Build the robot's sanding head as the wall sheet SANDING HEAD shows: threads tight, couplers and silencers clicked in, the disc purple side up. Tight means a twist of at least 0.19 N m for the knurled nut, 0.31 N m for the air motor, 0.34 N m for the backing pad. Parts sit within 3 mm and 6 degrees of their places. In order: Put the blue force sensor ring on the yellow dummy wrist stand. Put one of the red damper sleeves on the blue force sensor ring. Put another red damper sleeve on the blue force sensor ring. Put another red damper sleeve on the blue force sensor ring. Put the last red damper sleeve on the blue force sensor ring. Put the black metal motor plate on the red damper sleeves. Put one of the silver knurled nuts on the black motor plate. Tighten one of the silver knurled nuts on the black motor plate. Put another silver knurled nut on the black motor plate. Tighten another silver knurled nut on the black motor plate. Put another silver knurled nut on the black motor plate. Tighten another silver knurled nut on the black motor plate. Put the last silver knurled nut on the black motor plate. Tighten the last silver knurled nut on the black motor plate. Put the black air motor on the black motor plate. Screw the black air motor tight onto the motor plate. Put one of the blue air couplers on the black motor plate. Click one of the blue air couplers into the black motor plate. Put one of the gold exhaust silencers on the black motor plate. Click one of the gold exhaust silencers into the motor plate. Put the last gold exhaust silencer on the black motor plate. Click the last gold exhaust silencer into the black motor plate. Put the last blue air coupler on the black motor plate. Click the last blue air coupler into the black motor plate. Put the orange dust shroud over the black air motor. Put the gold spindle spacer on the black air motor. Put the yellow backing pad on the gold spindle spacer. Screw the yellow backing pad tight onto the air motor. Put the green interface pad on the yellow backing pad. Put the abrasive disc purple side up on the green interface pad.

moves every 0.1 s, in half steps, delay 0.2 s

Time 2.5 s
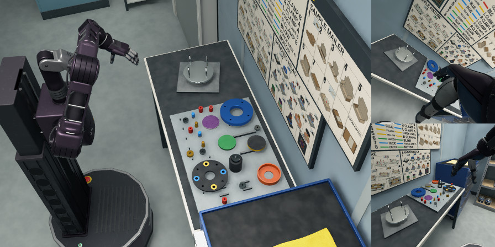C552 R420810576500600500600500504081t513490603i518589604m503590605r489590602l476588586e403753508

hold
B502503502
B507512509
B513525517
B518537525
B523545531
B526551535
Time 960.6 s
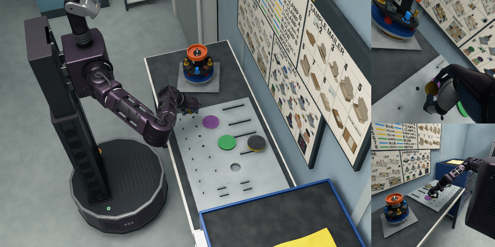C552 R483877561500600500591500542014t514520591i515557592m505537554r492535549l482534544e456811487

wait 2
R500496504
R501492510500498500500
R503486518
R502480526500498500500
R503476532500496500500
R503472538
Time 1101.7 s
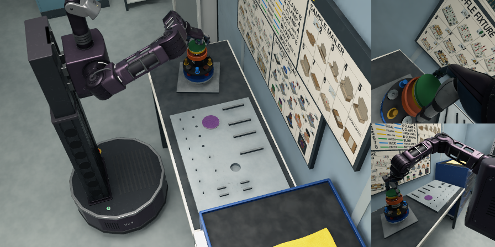C552 R492843629502600498596499529081t513490603i520589604m505590605r492534554l482533548e471777559

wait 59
R496492502
R496480500
R498468496
R501460484
R505472460500502500500
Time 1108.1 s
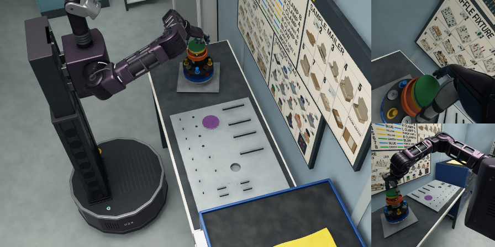C552 R491839629502600498596499529081t513490603i520589604m505590605r492534556l482532550e470775558

R509488437502502502500e499476440
R514500421502502502500e500480426
R517502413502502502500e501490418
R517504413502504502500
R517508415
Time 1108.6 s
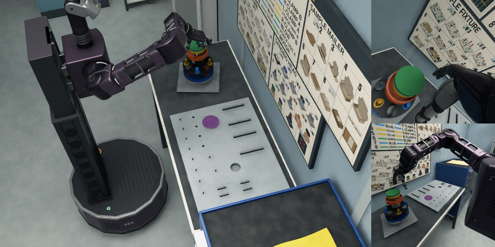C552 R495836613501600499596500527081t513490603i520589604m505590605r492534556l482532550e470771542

R514522421
R510538425500502500500
R508548428
R508552430
R508552432
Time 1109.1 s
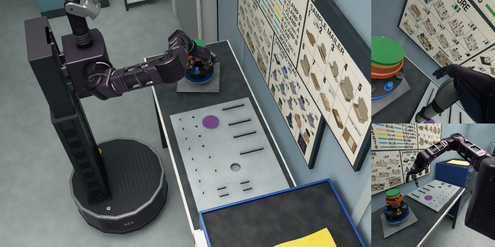C552 R498843593500600501597500526081t513490603i520589604m505590605r492534556l482532550e470776523

R508552432e490530445
R507552434498502500500e489536443
R509552435e489556437
R510552433e484566430
R510552433500502500500e477558436
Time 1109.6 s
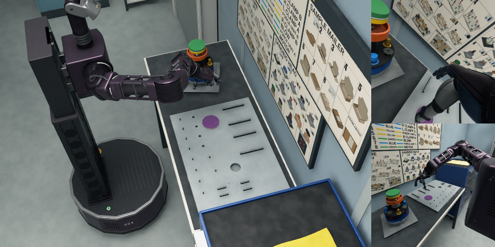C552 R500856575500600500597500525081t513490603i520589604m505590605r492534556l482532550e468787507

R507558440e476558446
R506562448e479554456
R505560458
R505556468
R502548476e489534483
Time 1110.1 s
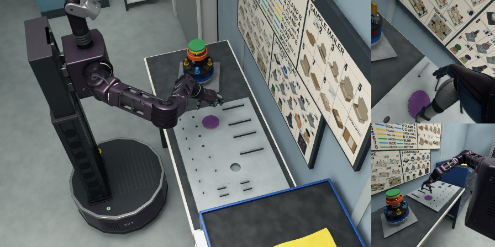C552 R503871560500600500597500524081t513490603i520589604m505590605r492534556l482532550e463800495

R499538482e489534483
R499524488e493524487
R498514494
R500506498
hold
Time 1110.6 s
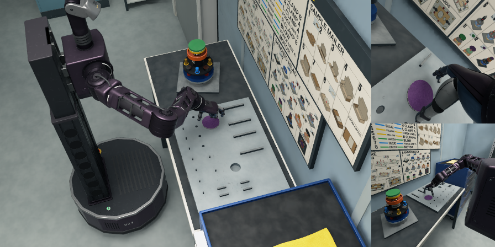C552 R503880556500600500597500524081t513490603i520589604m505590605r492534556l482532550e461806492

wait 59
R498500502
R498502502
R498504502
R500510504
R500516504
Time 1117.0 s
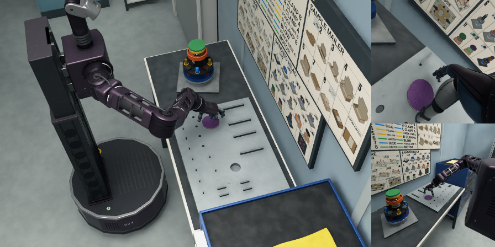C552 R503881556500600500597500524081t513490603i520589604m505590605r492534556l482532550e461807492

R500520504
R498520502
R498520502
R498518502
R500514502
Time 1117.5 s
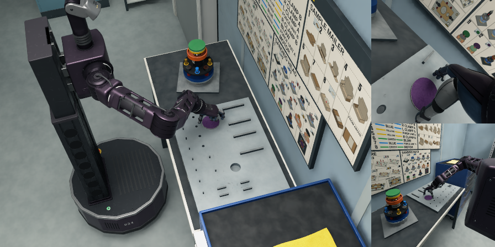C552 R503886556500600500597500524081t513490603i520589604m505590605r492534556l482532550e462810494

R498512502
R498508502
hold
hold
hold
